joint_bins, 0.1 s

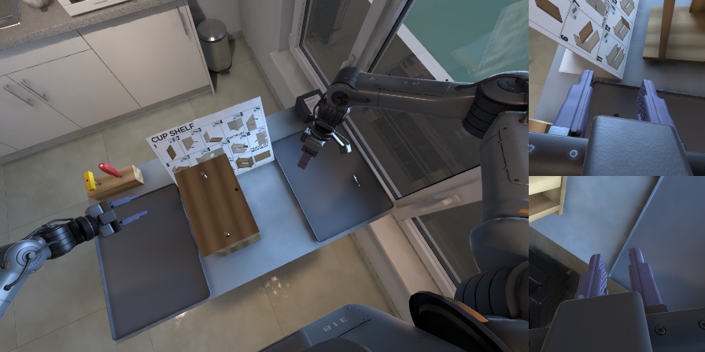R joints 75 53 -101 90 -64 16 92, 428 -266 231, -21 37 -91, 52 -74 -42, 27. L joints 41 63 -68 84 -35 26 11, 504 287 234, 28 -74 -61, -94 -8 -33, 47. Torso joints 639. Base. Camera 209 -21 944, 30 -13 -94, -40 -92 0

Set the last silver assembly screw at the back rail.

124 127 126 119 127 126 130 72 129 126 129 125 125 122 137 128 128 128 128 128
